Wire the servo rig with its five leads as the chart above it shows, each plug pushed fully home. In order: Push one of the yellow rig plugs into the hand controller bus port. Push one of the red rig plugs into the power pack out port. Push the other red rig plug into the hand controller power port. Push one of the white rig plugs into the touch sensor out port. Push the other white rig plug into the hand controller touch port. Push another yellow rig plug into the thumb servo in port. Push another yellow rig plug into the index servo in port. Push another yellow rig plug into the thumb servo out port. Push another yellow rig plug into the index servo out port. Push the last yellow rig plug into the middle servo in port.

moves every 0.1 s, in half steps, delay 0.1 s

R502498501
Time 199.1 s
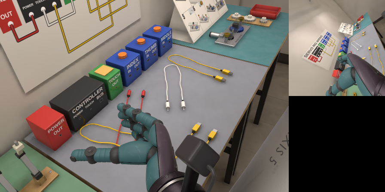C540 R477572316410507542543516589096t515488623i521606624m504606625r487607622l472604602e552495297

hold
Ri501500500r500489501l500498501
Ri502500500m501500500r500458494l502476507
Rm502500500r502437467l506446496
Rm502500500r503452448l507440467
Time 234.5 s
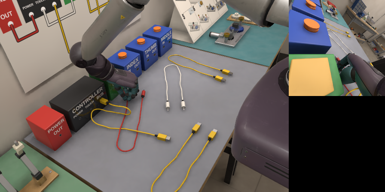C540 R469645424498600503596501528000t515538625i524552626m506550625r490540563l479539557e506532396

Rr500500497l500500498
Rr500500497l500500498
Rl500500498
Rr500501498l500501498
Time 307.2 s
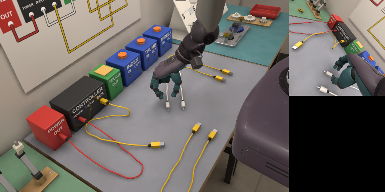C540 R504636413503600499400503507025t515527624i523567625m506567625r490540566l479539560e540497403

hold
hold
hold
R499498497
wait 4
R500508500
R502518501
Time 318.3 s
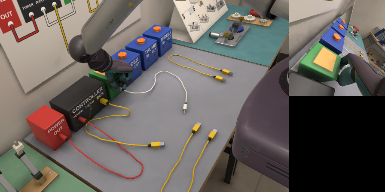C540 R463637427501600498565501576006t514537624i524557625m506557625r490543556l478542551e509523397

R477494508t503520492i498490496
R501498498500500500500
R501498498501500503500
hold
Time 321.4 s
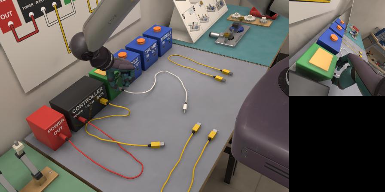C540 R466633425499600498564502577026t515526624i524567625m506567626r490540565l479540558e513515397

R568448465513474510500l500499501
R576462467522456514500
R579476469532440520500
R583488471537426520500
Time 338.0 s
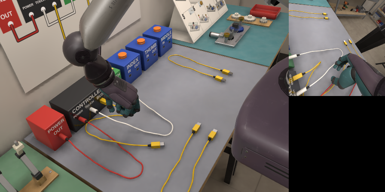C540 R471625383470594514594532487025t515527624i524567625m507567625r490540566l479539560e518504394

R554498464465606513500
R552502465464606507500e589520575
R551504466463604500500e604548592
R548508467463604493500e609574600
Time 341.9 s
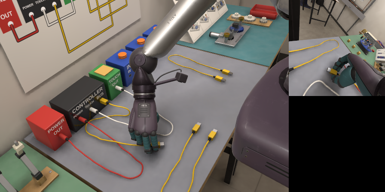C540 R491645369503600500491500400015t515531624i524561626m507561625r490540566l479539560e551537423

Rt500503500i499494499m500496500
Rt499499500i499493499m500495500
Rt500503499i499497499m500499499
R502502501t501510497i499496498m499498498r500501498l500501498
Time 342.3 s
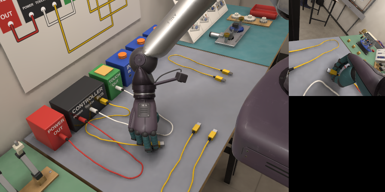C540 R491645370503600500491501400012t515530624i524557626m507558625r490540566l479539560e551537423

Rt502518495i499495498m499496498r500500497l501500497
Rt502518494i498493497m499494497r500500497l501501497
Rt502516495i498491497r500500497l501501497
Rm500494497r500500497
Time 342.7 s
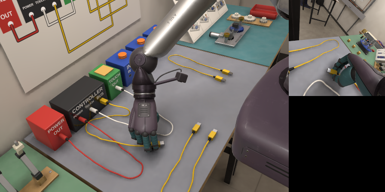C540 R491645370503600500491501400009t515534624i524558625m506558624r490540562l479540556e551537423

Rr500500497l500500498
Rm500494498r500500497l500500498
hold
Rr500501498l500501498
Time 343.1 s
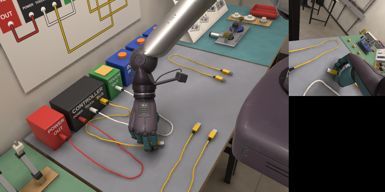C540 R491645370503600500491501400009t514534624i524557625m506558624r490540558l479540553e551537423

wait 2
R502492501t502516495m500493497r499501498l500501499
R502482501
R502462501501498503500t502513496m500494498r500501499
R503446506503494504500t502511497i499492498m500495498r500502499
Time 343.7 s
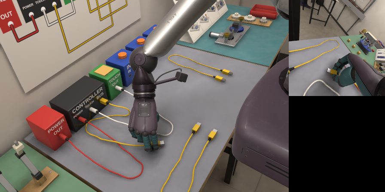C540 R491644370503600500491501400009t515534624i524558625m506558625r490542556l478542551e551536423

R506434522505482507500
R509430542509466512500
R512434569515446518500
R518442590522428522500
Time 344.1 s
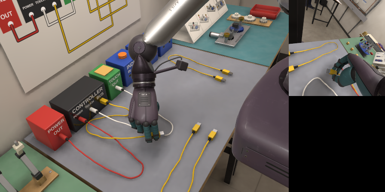C540 R492635374499600504501504400009t515533624i525557626m507558625r490543556l478542551e556528422

R522452608531414522500t502513496
R525460619536406518500t502515495i497491497m499494497
R530470622538400510500t502517494i497491496m499493497
R537476623539398499500
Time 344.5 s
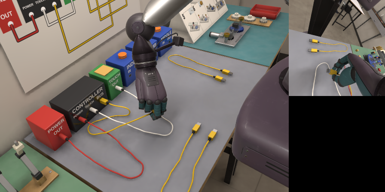C540 R494627390483597515542521412009t515534624i524557626m506557625r490543556l478542551e559520421

R545484621539396487500i498490496
R552490621538396478500m500493497
R554496621534396471500
R551498622530396466500
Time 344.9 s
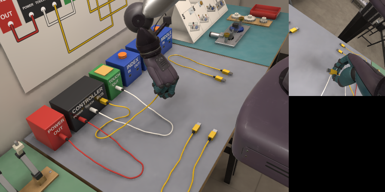C540 R501625409477595523582531452008t514534624i524557626m506557625r490543556l478542551e556514418

R540504630525396464500
R524508637517396461500
R504516649507398458500
R485522659497398457500
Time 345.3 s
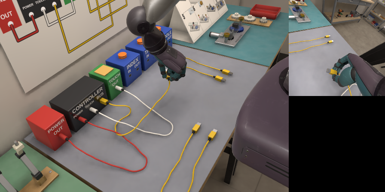C540 R507626429482596523598517506008t514534624i524557626m506557625r490543556l478542551e552513416

R472530661488404459500e472554514
R466534655484410463500
R466540630483426472500
R469540604487444479500
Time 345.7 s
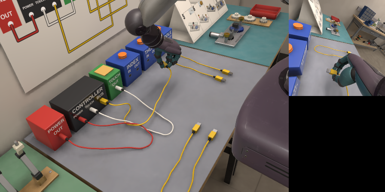C540 R503630453494599510585500553008t514534624i524557626m506557625r490543556l478542551e548521419

R476538567492464489500
R483532539497480494500
R490520517
Rt502514495i498491497m499494497
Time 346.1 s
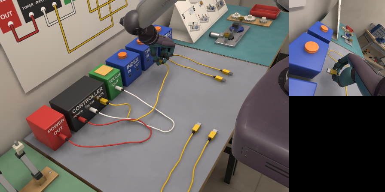C540 R500636463500600504573498569008t515534624i524557626m506557625r490543556l478542551e545527420

Rt502511497i499492498m500495498
R500502500m500495498
hold
hold
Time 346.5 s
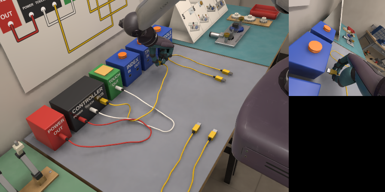C540 R499637464500600504572497569009t515533624i525557626m506557625r490543556l478542551e544528420

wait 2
R498498499
R496498500
R492498502
R491498504502498501500
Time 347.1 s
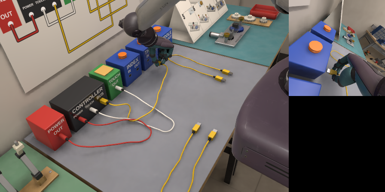C540 R499637464500600504572497569009t515533624i525557626m506557625r490543556l478542551e544528420

R488498505
R488498505
R488498505
R489498508502500501500
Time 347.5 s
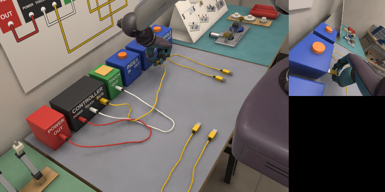C540 R497637465499600505572497570009t515533624i525557626m506557625r490543556l478542551e543529419

R489498508
R489498508
R487498507
R487498507
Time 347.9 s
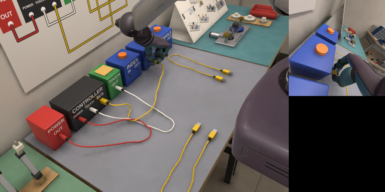C540 R495637466499600505572497570009t515533624i525557626m506557625r490543556l478542551e541530419

R488498505
R488498505
R486498504t502514496i498492497m499494498
R484498505t502516495i497491496m499493497
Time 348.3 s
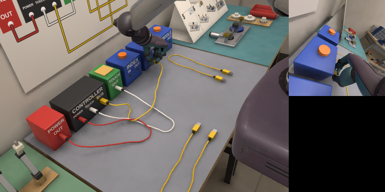C540 R494637467499600505572497569009t514533624i525557626m506557625r490543556l478542551e540531419

R484498505t502518494i497489496m500492496
R482498504
R482496504
R479496504m500491496
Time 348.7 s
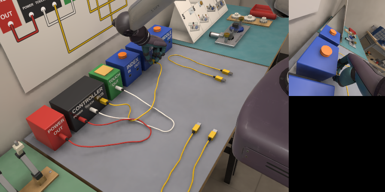C540 R493637468500600505572497569008t513535624i524558626m506558625r490543556l478542551e539532419

R477496503
R475496504
R480498503
R477496503
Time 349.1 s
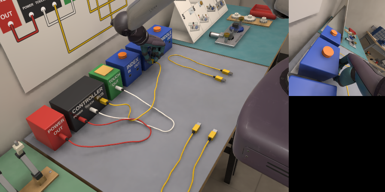C540 R492637468500600505572496569008t513535624i524558626m506559625r490543556l478542551e538533419

R500500500500500500500
R499498497502498501500
hold
hold
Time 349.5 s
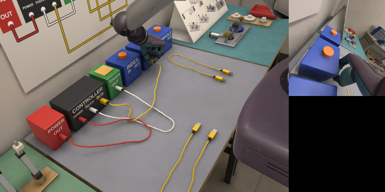C540 R492637468501600505573496569008t514535624i524558626m506558625r490543556l478542551e538533419

hold
hold
R497498496501498503500
R500498496
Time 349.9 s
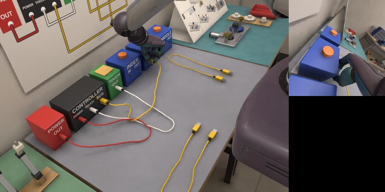C540 R492637468501600506572496569008t514535624i524558626m506558625r490543556l478542551e538532419

R503498495
hold
R505498496
hold
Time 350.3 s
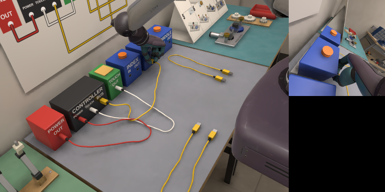C540 R492637468500600506572496569008t515535624i524558626m507558625r490543556l478542551e539531419

hold
R502498497
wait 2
Rt502515495i498490496m499493497r500500501
Rt501506498i499497498m499499499r500498503l500500502
Rt500496500i500507500m500506500r500497505l501497505
Rt500492500i499509499m500509500r500498509l501497507
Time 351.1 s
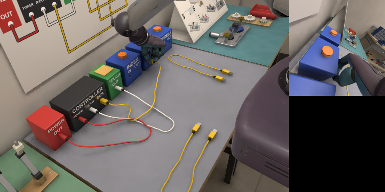C540 R492637468500600506572496570010t515534624i525559626m506559625r490542558l478542552e539531419

Rt500492500m500509500
Rm500504500r500500504l500500503
Rt500498500i500501500
Rl500500501
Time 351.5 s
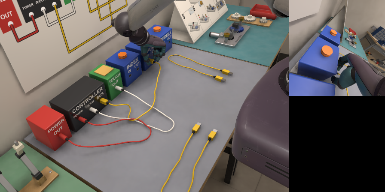C540 R492637468500600506572496570026t515526624i524567625m506567625r490540566l478539559e539531419

R503496499
R504492497t500501500
R507482495
R515472490
R526458478501502503500
